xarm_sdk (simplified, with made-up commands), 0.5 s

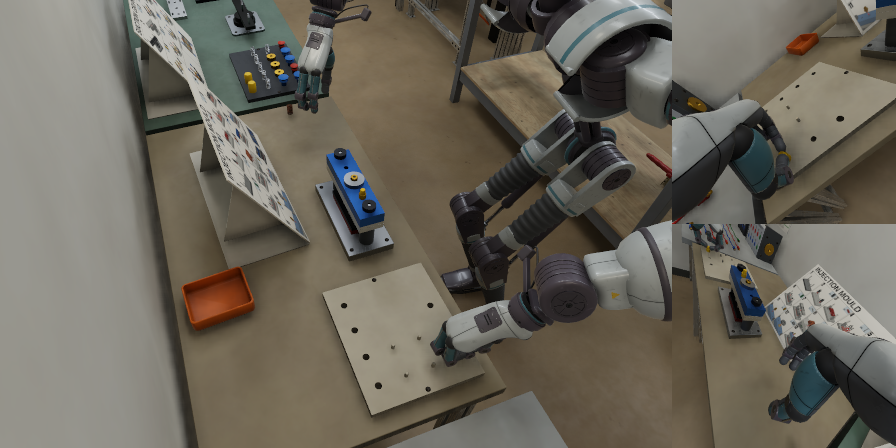R 611 -123 140, 1 0 -100, 58 81 1, 67, tips 21 14 153, 33 102 155, 9 102 154. L 451 583 29, 0 1 -100, -100 -4 0, 0, tips 25 -44 133, 27 -70 135, 9 -54 86. Base. Camera 755 941 885, -12 -64 -76, -98 18 0
right.set_servo_cartesian([611.5, -123.0, 140.5, 179.6, 0.4, 144.6])
right.set_gripper_position(481)
right.move_thumb(21.2, 14.1, 153.1)
right.move_index(33.5, 101.5, 154.9)
right.move_middle(8.8, 102.1, 154.2)
left.set_servo_cartesian([450.7, 582.6, 28.6, -180.0, 0.5, -87.7])
left.set_gripper_position(0)
left.move_thumb(24.6, -43.6, 132.5)
left.move_index(27.4, -70.2, 135.1)
left.move_middle(8.7, -54.4, 85.9)
base.move(0.0, 0.0, 0.0)

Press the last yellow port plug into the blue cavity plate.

right.set_servo_cartesian([611.2, -123.1, 140.7, 179.6, 0.4, 144.6])
right.set_gripper_position(482)
right.move_thumb(21.3, 13.7, 153.2)
right.move_index(33.3, 101.0, 154.9)
right.move_middle(8.8, 102.3, 154.2)
left.set_servo_cartesian([450.0, 582.6, 57.1, -180.0, 0.5, -87.7])
left.set_gripper_position(4)
left.move_thumb(24.6, -46.6, 131.4)
left.move_index(27.6, -65.2, 133.0)
left.move_middle(8.7, -54.4, 79.6)
base.move(0.1, -0.1, 0.0)
